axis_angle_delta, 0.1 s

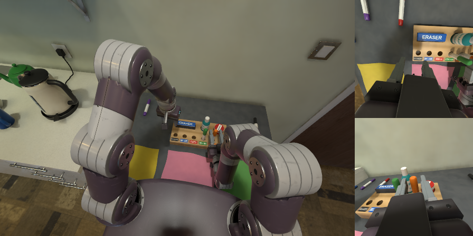R 433 -107 923, 98 18 1, 18 -98 0, 36. L 435 116 967, 14 -2 -99, -13 -99 0, 46. Base. Head 10 55. Camera 14 12 1608, 57 10 -82, 17 -99 0

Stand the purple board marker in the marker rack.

right position: -0.2 -0.1 1.5
left position: 1.0 0.8 -0.4; rotation: 0.00 0.11 0.99 0.5; gripper: 4.6
base: 0.0 0.0 0.0
